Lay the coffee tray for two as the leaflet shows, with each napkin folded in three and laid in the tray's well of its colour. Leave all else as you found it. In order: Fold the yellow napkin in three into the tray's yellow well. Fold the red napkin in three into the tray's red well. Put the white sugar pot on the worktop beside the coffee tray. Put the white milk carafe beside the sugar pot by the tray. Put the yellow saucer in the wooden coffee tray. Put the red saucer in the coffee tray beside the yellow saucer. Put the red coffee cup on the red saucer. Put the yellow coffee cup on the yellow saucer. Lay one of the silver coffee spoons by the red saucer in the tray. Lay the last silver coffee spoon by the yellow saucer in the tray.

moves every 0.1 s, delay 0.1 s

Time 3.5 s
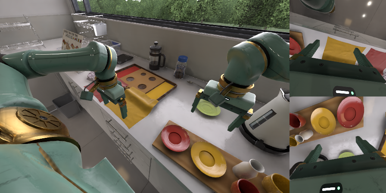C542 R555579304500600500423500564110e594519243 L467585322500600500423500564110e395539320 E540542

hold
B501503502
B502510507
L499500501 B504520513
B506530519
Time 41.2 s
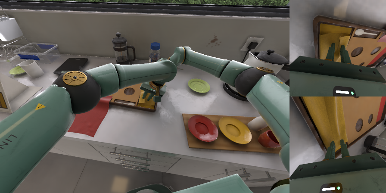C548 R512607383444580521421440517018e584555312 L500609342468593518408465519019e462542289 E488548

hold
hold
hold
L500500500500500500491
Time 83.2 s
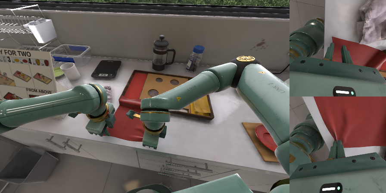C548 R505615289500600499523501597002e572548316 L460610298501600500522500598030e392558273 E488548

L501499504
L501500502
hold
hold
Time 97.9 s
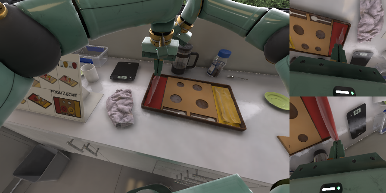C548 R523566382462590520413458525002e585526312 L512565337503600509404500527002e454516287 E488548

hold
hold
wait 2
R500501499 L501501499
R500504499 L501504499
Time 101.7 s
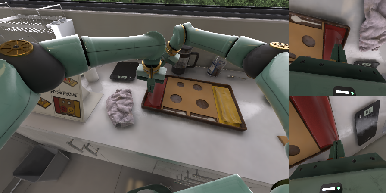C548 R517591384463591520413459525002e581538314 L506590339503600509404500527002e446529291 E488548

R495506500499500495500 L495506500499500498500
R495507500499500494500 L494507500499500497500
R495507500498500493500 L495508501499500497500
R495508501498500492500 L495508501499500497500
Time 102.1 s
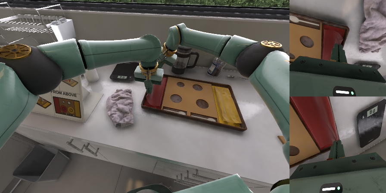C548 R515594384469593518410465526002e576538316 L504593339506599509404503527002e443531292 E488548

R496508501498500492500 L496508501499500497500
R498508500498500491500 L497508500499500497500
R499508500498500491500 L499509500499500497500
R501508499498500491500 L501508499499500496500
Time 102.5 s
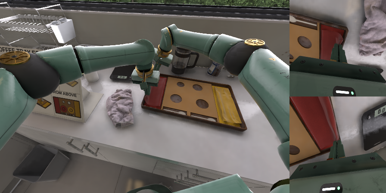C548 R513598384480597515406477527002e566537317 L502597340510599507404508527002e440534292 E488548

R504509498497500491500 L503508499499500495500
R507508497497500491500 L505506498499500495500
R509507497498500491500 L507505497499499496500
R510505496498500492500 L509505497499500496500
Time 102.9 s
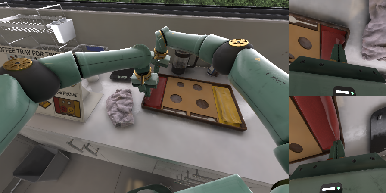C548 R515602384493599511404490528002e559538318 L503600340517598505405515527002e438538292 E488548

R512505496498500493500 L509505497499500496500
R511505496498500493500 L508505497500500497500
R510505496498500493500 L508504496500500497500
R509505497498500494500 L507504497499500497500
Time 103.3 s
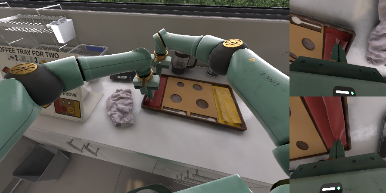C548 R520604383504600508404502527002e556538317 L507603339522598504406520527002e439540292 E488548

R508505497499500495500 L506505498499500497500
R505505497499500496500 L505504498
R503504498499500497500 L504502499500500499500
L502501499
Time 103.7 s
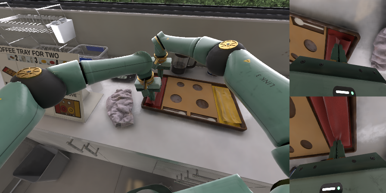C548 R523607382511599506404509527002e554539317 L509605338525597503407523527002e439543292 E488548

hold
hold
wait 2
R500500500 L500500499
R501502499499500501500 L500501499500500502500
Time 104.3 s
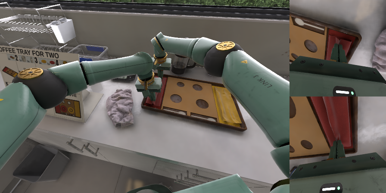C548 R523607382513599505404511527002e553539317 L510605338525597503407524527002e440543292 E488548

R501504499499500502500 L501503499499500504500
R502505499499500502500 L502504499499500505500
R502505499499500502500 L502505499500500506500
R501505499499500503500 L501505499500501506500
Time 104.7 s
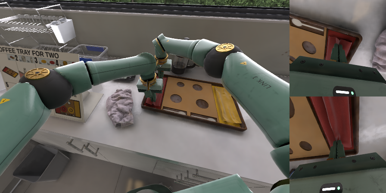C548 R524609381510599504404509527002e554540317 L510607337520598502405519527002e443543292 E488548

R501505499499500504500 L501505499500500507500
R502505499499500504500 L502505499501500508500
R502505499499500504500 L502504500501500509500
R501505499499500504500 L500504500501500508500
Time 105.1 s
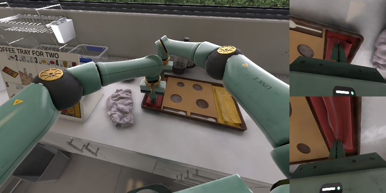C548 R524612381505600502404504527002e556542317 L511609337509600502404508527002e450543291 E488548

R500504499500500503500 L500503499501500506500
R500502499500500502500 L500502499501500504500
L500501499500500503500
R501503500
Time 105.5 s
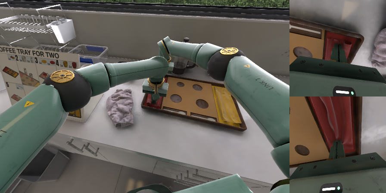C548 R525613381501600502404500527002e558543318 L511610337501600503404500527002e456543291 E488548

hold
hold
R501503499500500500514 L502501499500500500514
R502502499500500500507 L503501499500500500508
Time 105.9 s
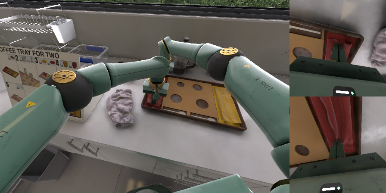C548 R525613381500600502404500527002e558543318 L511610337500600503404500527002e457543291 E488548

R503502499 L503501499
R503502499500500499504 L503501499
R503502499 L503501499500500500504
R503502499500500500505 L503501499500500500508
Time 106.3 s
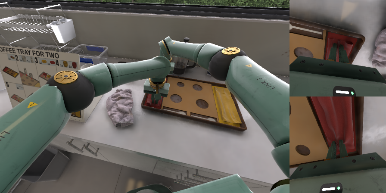C548 R525613381501600502404500527012e559543318 L512610337500600503404499527011e458543290 E488548

R504502499 L503501499
R504502499500500500504 L504501498500500499505
R504502499 L504501499
R504502499500500499504 L503501500500500500504
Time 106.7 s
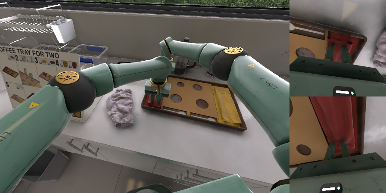C548 R527613381500600502404500527020e561543318 L514610337501600503404500527022e458543290 E488548

R504502499 L503501499
R503502498 L503501499
hold
R502502499 L502501499
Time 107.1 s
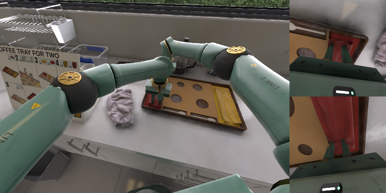C548 R527613381501600502404500527023e562542318 L515610337500600503404500527025e460544290 E488548

hold
hold
R500502500 L500501500
R498502500 L499500501
R497502500 L498500501
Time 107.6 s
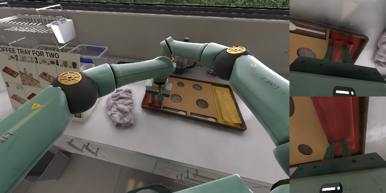C548 R527613381501600502404500527023e562542318 L514610337500600503404500527026e460544290 E488548

R496502501 L497500501
L496500501
R497502501 L496501501
R497502501 L496501501
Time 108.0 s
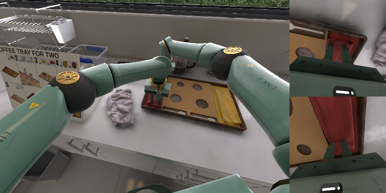C548 R526613381501600502404501527024e560543318 L513610337501600503404500527026e458544290 E488548

R497501501 L497500501
L498500501
hold
hold
